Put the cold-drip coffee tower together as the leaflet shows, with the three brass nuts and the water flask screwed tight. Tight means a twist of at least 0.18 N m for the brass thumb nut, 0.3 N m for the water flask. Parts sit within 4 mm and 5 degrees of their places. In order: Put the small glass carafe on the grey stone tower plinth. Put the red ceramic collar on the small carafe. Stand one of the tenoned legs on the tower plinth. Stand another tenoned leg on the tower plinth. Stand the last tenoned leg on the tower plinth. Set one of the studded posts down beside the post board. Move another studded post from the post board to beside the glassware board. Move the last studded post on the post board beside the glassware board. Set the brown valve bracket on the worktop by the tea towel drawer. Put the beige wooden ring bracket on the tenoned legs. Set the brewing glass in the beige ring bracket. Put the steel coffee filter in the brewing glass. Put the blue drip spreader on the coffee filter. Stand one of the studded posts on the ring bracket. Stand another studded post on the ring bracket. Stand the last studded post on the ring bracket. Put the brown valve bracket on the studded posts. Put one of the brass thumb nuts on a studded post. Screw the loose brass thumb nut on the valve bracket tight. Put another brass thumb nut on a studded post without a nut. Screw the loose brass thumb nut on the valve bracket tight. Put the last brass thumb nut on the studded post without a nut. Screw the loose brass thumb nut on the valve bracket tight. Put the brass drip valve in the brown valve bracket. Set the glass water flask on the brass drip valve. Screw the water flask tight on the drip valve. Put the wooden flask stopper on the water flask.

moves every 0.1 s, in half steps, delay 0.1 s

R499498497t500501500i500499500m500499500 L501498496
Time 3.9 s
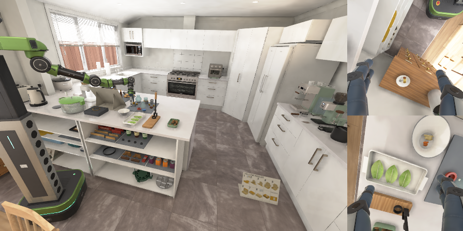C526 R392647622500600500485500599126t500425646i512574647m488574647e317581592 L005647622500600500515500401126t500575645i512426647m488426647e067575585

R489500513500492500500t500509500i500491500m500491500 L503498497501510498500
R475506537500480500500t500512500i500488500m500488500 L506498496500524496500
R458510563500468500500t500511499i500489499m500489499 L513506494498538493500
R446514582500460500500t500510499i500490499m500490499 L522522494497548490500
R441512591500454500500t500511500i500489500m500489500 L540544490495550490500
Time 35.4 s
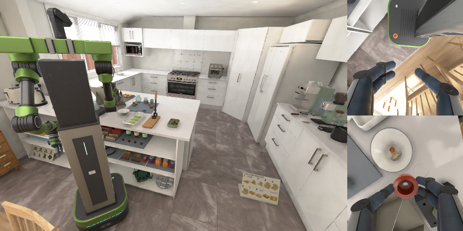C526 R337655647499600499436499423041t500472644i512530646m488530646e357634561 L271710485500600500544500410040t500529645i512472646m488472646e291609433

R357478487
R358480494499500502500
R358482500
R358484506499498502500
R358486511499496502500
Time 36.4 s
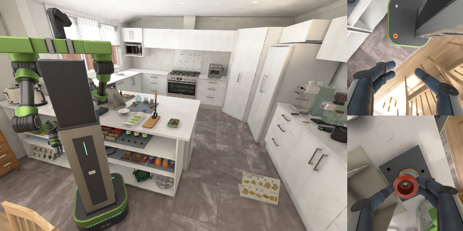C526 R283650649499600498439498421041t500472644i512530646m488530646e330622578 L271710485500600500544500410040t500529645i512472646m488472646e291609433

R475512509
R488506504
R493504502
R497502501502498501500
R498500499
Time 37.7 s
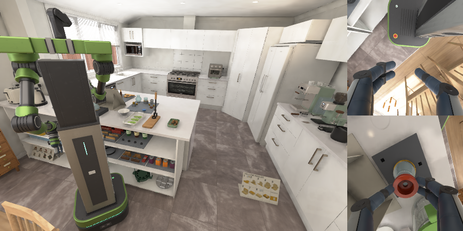C526 R276652651499600498441498419041t500472644i512530646m488530646e326620580 L271710485500600500544500410040t500529645i512472646m488472646e291609433

hold
hold
hold
hold
R503510499509500493500
R503522497520500487500t500528490m500473491
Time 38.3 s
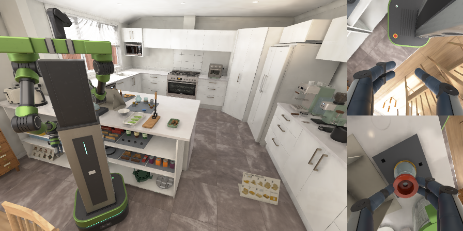C526 R277652651499600498441498419041t500472644i512530646m488530646e327620580 L271710485500600500544500410040t500529645i512472646m488472646e291609433

R502524494527500481500
R501518492530500479500
R499510491523500485500
R501510492
R501506496505500498500
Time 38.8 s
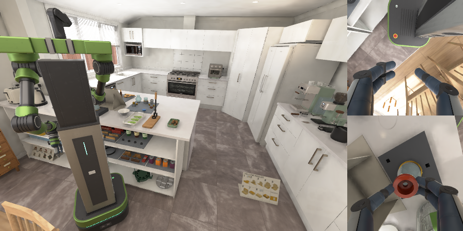C526 R277656651509599513442516420041t500471644i512530646m488529646e326622575 L271710485500600500544500410040t500529645i512472646m488472646e291609433

R501504496497500501500
R499502497494500504500
R501502496488500508500
R503502499482500512500
R506502502479500515500
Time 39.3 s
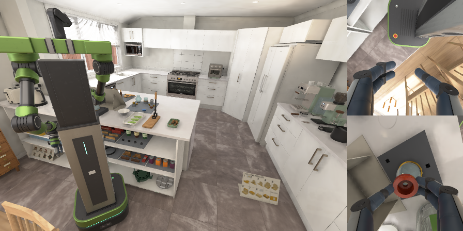C526 R277657650509599513442516420041t500471644i512530646m488529646e326622575 L271710485500600500544500410040t500529645i512472646m488472646e291609433

R507504505479500515500
R507506505481500514500
R507506503487500510500
hold
hold
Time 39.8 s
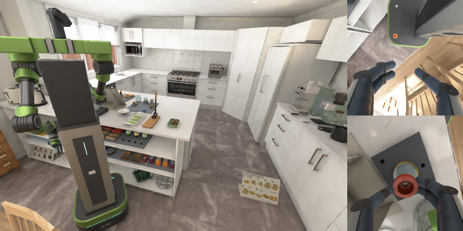C526 R277657651500600500441500419041t500471644i512530646m488529646e328621578 L271710485500600500544500410040t500529645i512472646m488472646e291609433

hold
hold
R504498500
R504490500
R504486500
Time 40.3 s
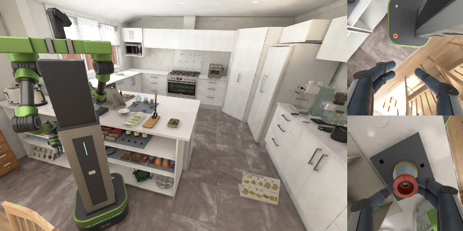C526 R277657651499600499441499419041t500471644i512530646m488529646e328621579 L271710485500600500544500410040t500529645i512472646m488472646e291609433

R503486499
R502486501
hold
hold
R501496498
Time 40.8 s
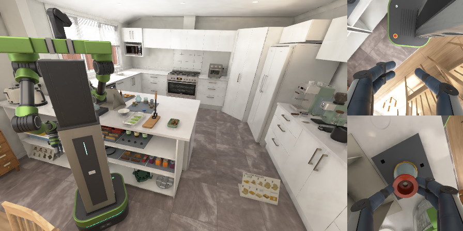C526 R277655651499600499441498419041t500471644i512529646m488529646e328621579 L271710485500600500544500410040t500529645i512472646m488472646e291609433

hold
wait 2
R500500496509500495500
R498502495520500488500
R497504492526500482500
R495506490530500479500
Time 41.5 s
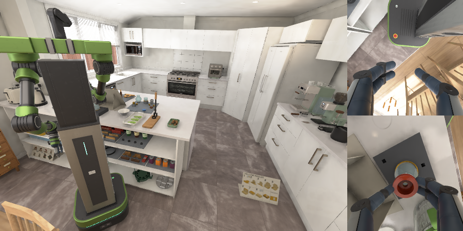C526 R277655651502600504441505419041t500471644i512529646m488529646e327621578 L271710485500600500544500410040t500529645i512472646m488472646e291609433

R497506490522500483500
R498508493
R501506496505500498500
R501506496499500502500
R501504496493500506500
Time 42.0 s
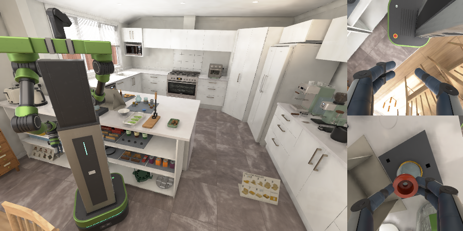C526 R276657650511598515442519421041t500471644i512529646m488529646e326622574 L271710485500600500544500410040t500529645i512472646m488472646e291609433

R501502498488500508500
R503502499482500512500
R504502501479500515500
R507502505478500517500
R506502507481500514500
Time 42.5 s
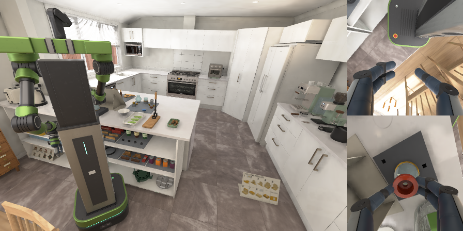C526 R276658650504600506441507419041t500471644i512529646m488529646e327622576 L271710485500600500544500410040t500529645i512472646m488472646e291609433

R507502505487500510500
hold
hold
hold
hold
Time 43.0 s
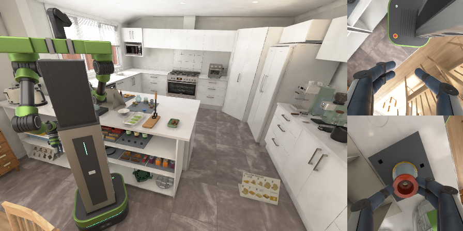C526 R277658650498600499441498419041t500471644i512529646m488529646e328621578 L271710485500600500544500410040t500529645i512472646m488472646e291609433

R503502499
R503506499t500522494i500479494m500479494
Rt500507499i500493499m500493499
Rt500499500i500501500m500501500
Rt500498500i500502500m500502500
Rt500498500i500503500m500503500
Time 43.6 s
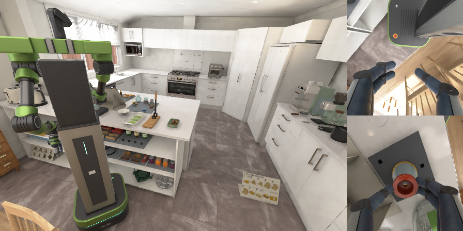C526 R277659650498600499441498419044t500469645i512530646m488530647e328621578 L271710485500600500544500410040t500529645i512472646m488472646e291609433

Rt500497500i500504500m500504500
Rt500487500i500511500m500512500
Rt500486500i500513500m500513500
R501498498
Rt500495500
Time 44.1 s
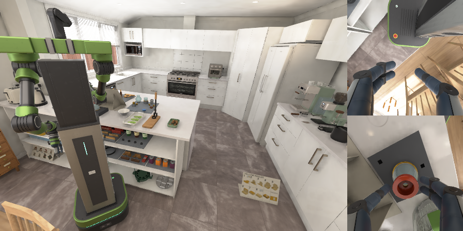C526 R277659650498600499441498419066t500458645i512541647m488541647e328621578 L271710485500600500544500410040t500529645i512472646m488472646e291609433

hold
hold
R503494499t500505500i500496500m500496500
R502466501t500512500i500488500m500488500
R502432501502500501500t500508500i500493500m500493500
R509394506506500502500t500509500i500493500m500494500
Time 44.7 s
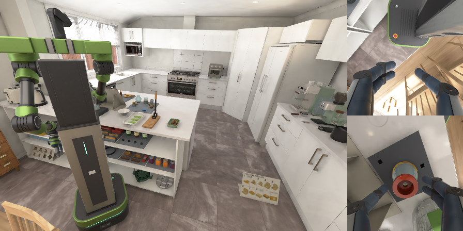C526 R277658650498600499441498419066t500458645i512541647m488541647e328621578 L271710485500600500544500410040t500529645i512472646m488472646e291609433

R515370510509500504500t500503500i500497500m500497500
R529360520510498506500t500508499i500493499m500493499
R542362530512498509500t500519495i500484497m500484497
R557370542511494511500t500504500i500497500m500496500
R567378554512494513500t500493502i500504501m500504501
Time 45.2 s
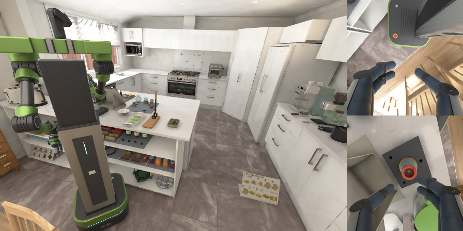C526 R280635653495600504442501419040t500473644i512529645m488530646e326619582 L271710485500600500544500410040t500529645i512472646m488472646e291609433

R579390561511492515500
R589402568510492517500
R602420575510492517500
R610434582510494517500
R616452589512496518500
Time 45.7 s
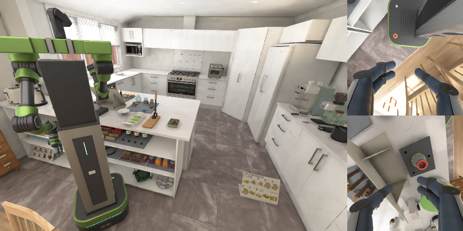C526 R294614666485598511446501416050t500466646i512533646m488533647e331616591 L271710485500600500544500410040t500529645i512472646m488472646e291609433

R617466591512498520500
R618484594512500520500
R617496596512500520500
R615508595512500518500
R614520592512502518500
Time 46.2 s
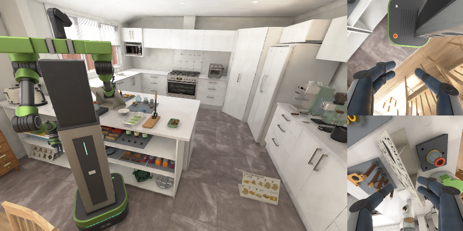C526 R316608684472594518447500415050t500466646i512533646m488533647e344614600 L271710485500600500544500410040t500529645i512472646m488472646e291609433

R613530590512502518500
R611540589510502517500
R610546586511500515500
R608552586511498515500
R611558585511498515500
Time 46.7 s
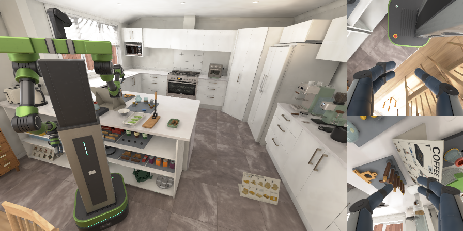C526 R338614702462589524447500415050t500466646i512533646m488533647e358614604 L271710485500600500544500410040t500529645i512472646m488472646e291609433

R613564585510496517500
R611566583509494516500
R603566577509490514500
R589558568508490512500
R571550554507490509500
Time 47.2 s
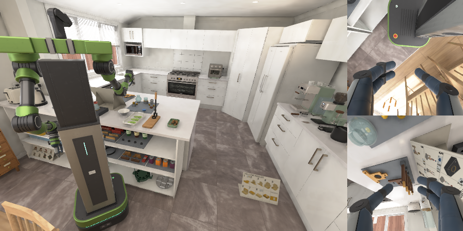C526 R359626719452583527450499413050t500466646i512533646m488533647e371610608 L271710485500600500544500410040t500529645i512472646m488472646e291609433

R546532535506494507500
hold
hold
hold
hold
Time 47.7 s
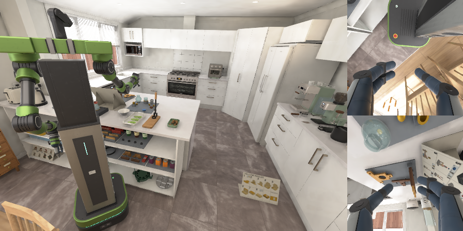C526 R369633727446580527454500411050t500466646i512533646m488533647e377605612 L271710485500600500544500410040t500529645i512472646m488472646e291609433

hold
hold
hold
R497496497
R495494496
hold
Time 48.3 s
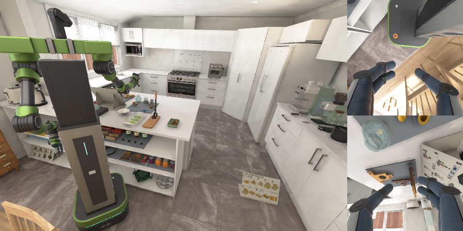C526 R368633727447580527454500411050t500466646i512533646m488533647e377605612 L271710485500600499544500410040t500529645i512472646m488472646e291609433

hold
hold
hold
B503501505
B513504519
B525507536
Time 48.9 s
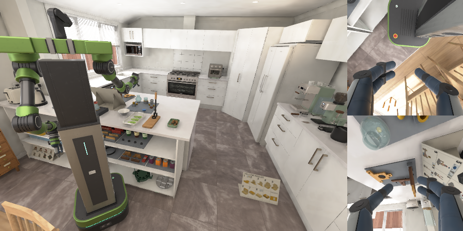C526 R366632727446580527455500411050t500466646i512533646m488533647e376605612 L271709485500600500545500411040t500529645i512472646m488472646e291609433

R490502503 B531510546
B529509544
B520506530
hold
hold
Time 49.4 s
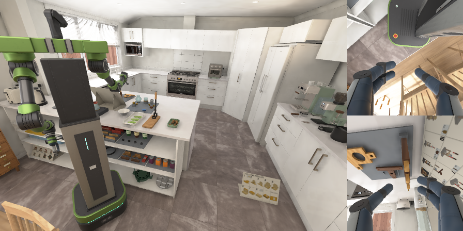C526 R324634742444581519467500406050t500466646i512533646m488533647e351605628 L262710489501600499556499417040t500529645i512472646m488472646e291609439

R519488484501500503500
hold
hold
hold
hold
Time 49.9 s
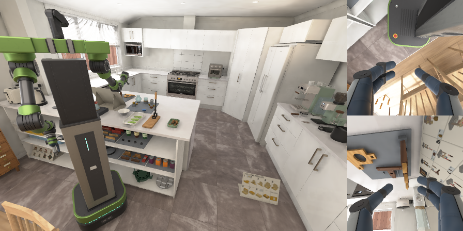C526 R328632739443580520467500406050t500466646i512533646m488533647e351605628 L265709487499600500556500417040t500529645i512472646m488472646e291609438

hold
hold
hold
hold
hold
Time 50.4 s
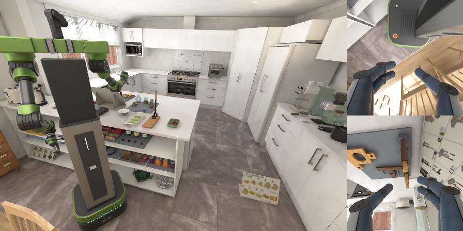C526 R327633740443580520467500406050t500466646i512533646m488533647e351605628 L264710487500600500556500417040t500529645i512472646m488472646e291609438

hold
hold
hold
hold
R502496494
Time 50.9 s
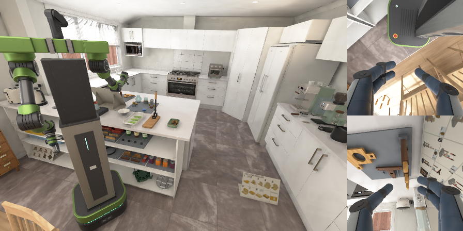C526 R327633740443580520467500406050t500466646i512533646m488533647e351605628 L264710488500600499556500417040t500529645i512472646m488472646e291609438

hold
hold
hold
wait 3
R493516495500504500500
R488536493502506501500
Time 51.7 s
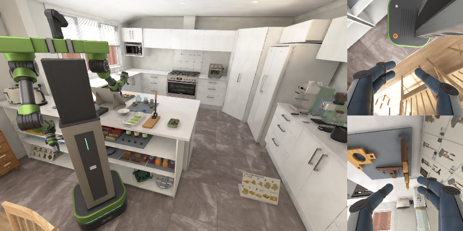C526 R327633740443580520467500406050t500466646i512533646m488533647e351605628 L264710488500600499556500417040t500529645i512472646m488472646e291609438

R486556492
R491564494
R497568497
R501568498
R501568498
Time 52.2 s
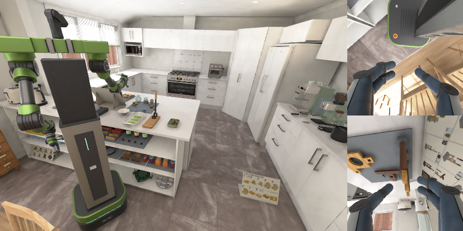C526 R325643740443580521465500406050t500466646i512533646m488533647e350608625 L264710488500600499556500417040t500529645i512472646m488472646e291609438

R499564497
R499558497
R500546496
R500530496
hold
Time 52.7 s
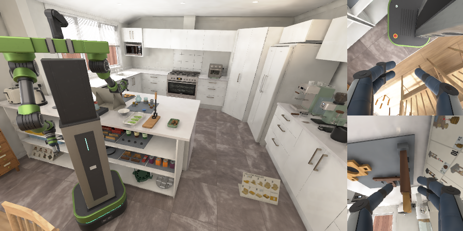C526 R325655740443580521465500406050t500466646i512533646m488533647e350608625 L264710488500600499556500417040t500529645i512472646m488472646e291609438

hold
Rt500504500i500496500m500496500
Rt500505500i500495500m500495500
Rt500505500m500495500
Rt500506500i500495500m500495500
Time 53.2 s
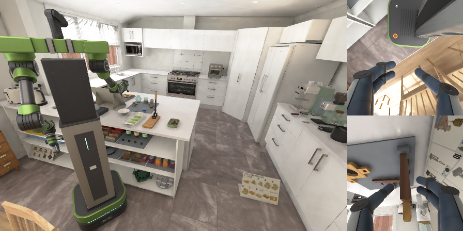C526 R326657740444580522465500406045t500469646i512530646m488531647e350608625 L264710488500600499556500417040t500529645i512472646m488472646e291609438

Rt500506500i500495500m500495500
Rt500506500i500495500m500495500
Rt500506500i500495500m500495500
Rt500506500i500495500m500495500
Rt500506500i500495500m500495500
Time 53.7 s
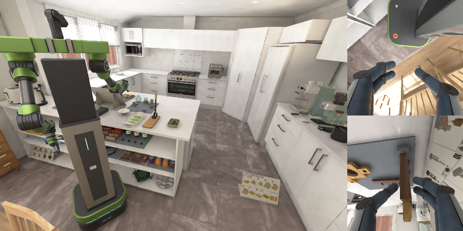C526 R325657740444580522465500407029t500477646i512523646m488523647e350608625 L264710488500600499556500417040t500529645i512472646m488472646e291609438

Rt500506500i500495500m500495500
Rt500506500i500495500m500495500
Rt500503500i500495500m500495500
Rt500503498i500498499m500498499
Rt500509496i500495498m500494498
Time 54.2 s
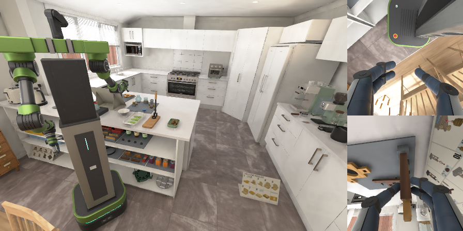C526 R325657740444580522465500407017t500484646i512518647m488518647e350608625 L264710488500600499556500417040t500529645i512472646m488472646e291609438

Rt500514494i500492497m500491497
Rt500514494i500490496m500489496
Ri500489496
R499484497
R499470497m500489496
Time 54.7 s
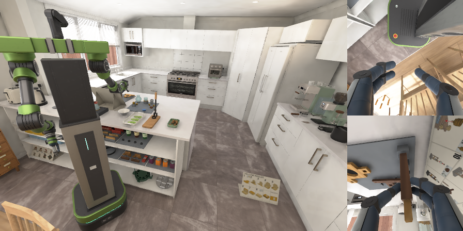C526 R325657740444580522465500406014t500486645i512517646m488517647e350608625 L264710488500600499556500417040t500529645i512472646m488472646e291609438

R501454496
R501444496
R502446494
R501452496
R501466496
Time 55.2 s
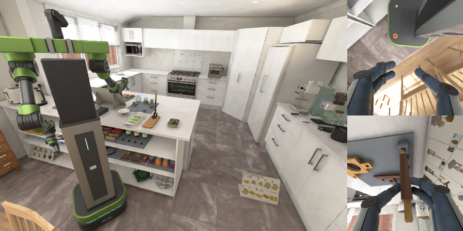C526 R326649740444580522464500407014t500486645i512517646m488517646e350608625 L264710488500600499556500417040t500529645i512472646m488472646e291609438

hold
R500490496
hold
hold
hold
R497466492498500499500
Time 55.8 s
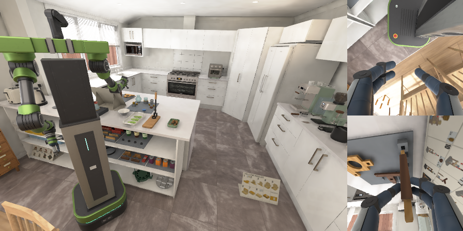C526 R326646740444580522465500407014t500486645i512517646m488517646e350608625 L264710488500600499556500417040t500529645i512472646m488472646e291609438

R492432488496500499500
R484394476497500497500
R473376464497502497500
R462368450497504497500t500510496i500487495m500494498
R452368442498506499500t500509497i500485494m500499500
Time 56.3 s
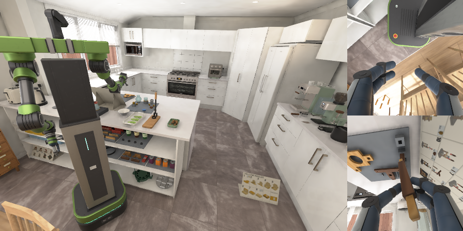C526 R324634737445581521464499407008t500489643i512519647m488510644e349608625 L264710488500600499556500417040t500529645i512472646m488472646e291609438

R443374432498508499500
R437380426498510499500
R433386420498510499500
R429390414500512500500
R426396410499512502500
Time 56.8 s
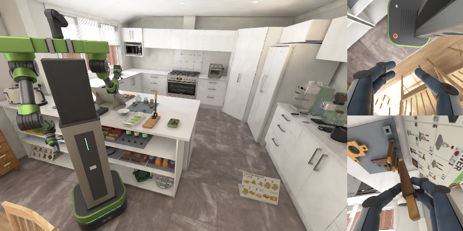C526 R313610725447581523459499409008t500489644i512518646m488510644e343610623 L264710488500600499556500417040t500529645i512472646m488472646e291609438

R423400407499512502500
R422408405499510502500
R419414401500510500500i500484494m500500501
R416424398500508500500
R411432394500506500500
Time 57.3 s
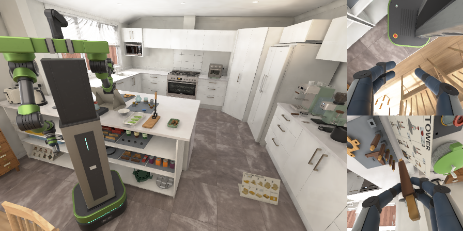C526 R299591708448581528452499412008t500489644i512518646m488510645e333610621 L264710488500600499556500417040t500529645i512472646m488472646e291609438

R407446392500504500500
R406462390
R406490390497498501500
R410518391497494501500
R420556402498488499500
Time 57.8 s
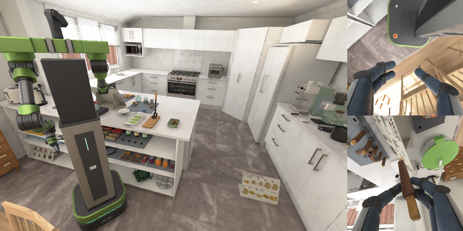C526 R281582688449581530449500414009t500489644i512518646m488511645e320610616 L264710488500600499556500417040t500529645i512472646m488472646e291609438

R432586415498484499500
R447612434498482499500
R460626450498482499500
R471636465498484499500
R480640475498484499500
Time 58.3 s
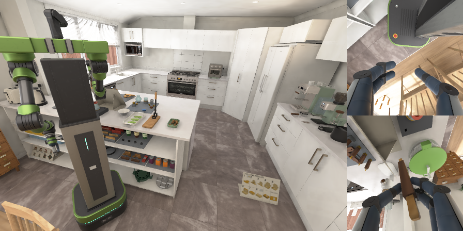C526 R267598673447581524457499410009t500489644i512518646m488511645e319621600 L264710488500600500556500417040t500529645i512472646m488472646e291609438

R486644481500486500500
R491646486500486500500
R495642490500486500500t500508497i500483493m500499499
R500634494500488500500
R503612497500490500500
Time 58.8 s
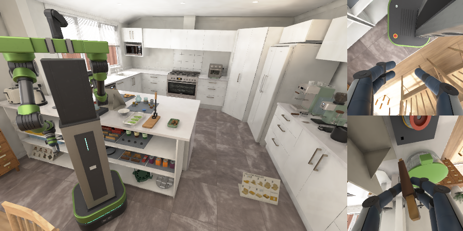C526 R263626669446582518466498406009t500489644i512518646m488511645e329630586 L264710488500600500556500417040t500529645i512472646m488472646e291609438

R503586497
R503558499500496500500
R501536498
R501520498
R501512498
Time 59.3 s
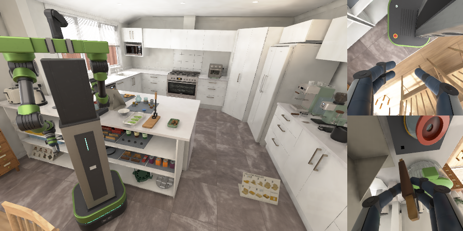C526 R264643669445582515471498404009t500489644i512518646m488510645e334633579 L264710488500600500556500417040t500529645i512472646m488472646e291609438

hold
hold
hold
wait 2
Ri500483493m500501500
hold
